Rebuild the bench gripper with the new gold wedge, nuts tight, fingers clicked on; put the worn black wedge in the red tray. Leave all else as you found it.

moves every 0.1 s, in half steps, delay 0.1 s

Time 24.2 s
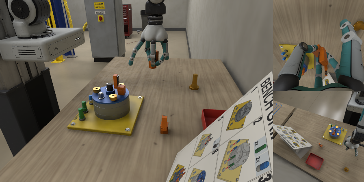C527 R516569434496600498542500409019t500483646i590471645m510515645r490515646l411471645e444436441

R513594511500514500500
R505586504498512499500
R500566500499508497500
R496544499
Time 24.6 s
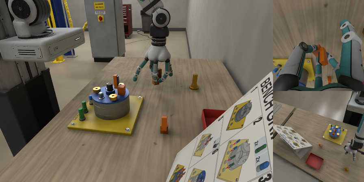C527 R518586436495600497535499406019t500483646i590471645m510515645r490515646l411471645e455444441

R496528499
R497520497
R497510497m491473482r509472481
hold
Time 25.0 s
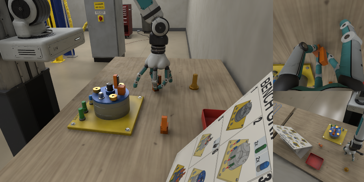C527 R518593435496600497534499406019t500483646i590471645m510515645r490515646l411471645e459448441

R498500499
hold
Rt500525483m490481488r510480487
Rt500509495m498492496r502492496
Rt500499500m501500500r499500500
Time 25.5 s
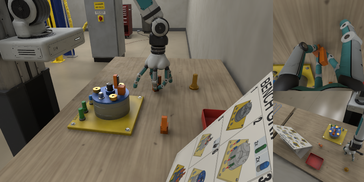C527 R518593435496600498534499406019t500483646i590471645m509515646r490515646l411471645e459448441

Rm501500500
Rm501500500r499500500
Rt500500499m501500500r499500500
Rt500497500i502500499m502502500r498502500l498499499
Rt500493500i509497495m505506500r495506500l491497495
Rt500492500i513496492m507506500r494506499l487496493
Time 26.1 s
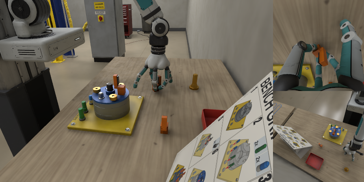C527 R518593435496600497534499406026t500479646i591471645m511518646r488518647l410471644e459448441

Rt500495500i513496492m504504500r496504500l483494489
Ri513496491m502501500r499501500l486495490
Ri510497492m500499501l490497492
Ri508498494l494498495
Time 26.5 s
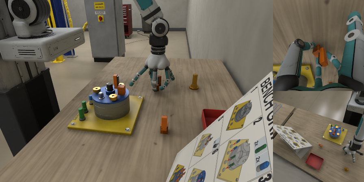C527 R518593435496600497534499406039t500472646i608465633m516522646r484522646l391464632e459449441

Ri504499496
Rl498499498
Ri501499499
Ri501499499
R497498497
hold
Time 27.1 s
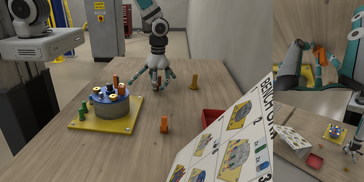C527 R518593435496600497534499406038t500472646i613463629m516522647r484522646l388463629e459448441

hold
hold
R498488499
R498476499
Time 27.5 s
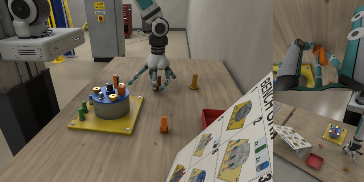C527 R518592435496600497534499406038t500472646i612463629m516522647r484522646l388463629e459448441

R496462499
R496448499
R499426497500504500500
R497408497500506500500
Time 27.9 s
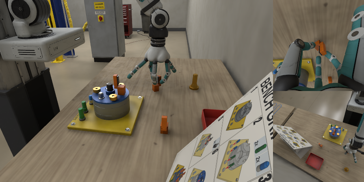C527 R517583435496600497534499406038t500472646i612463629m516522647r484522646l388463629e455444441

R491400490500512500500
R486400482501518498500
R473408469501520498500
R462420454500522500500
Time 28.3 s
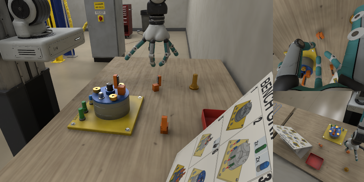C527 R514559431498600498521498402038t500472646i612463629m516521647r484522646l388463629e437431441

R451440438500522500500
R443460429501522498500
R437480423501520498500
R434492419500520500500
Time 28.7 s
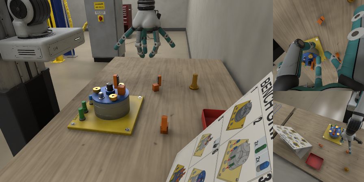C527 R503550416499600499505499400038t500472646i612463629m516521647r484522646l388463629e424426437

R434496419500522500500
R434498419500520500500
R434504419500520500500
R438514425500520500500
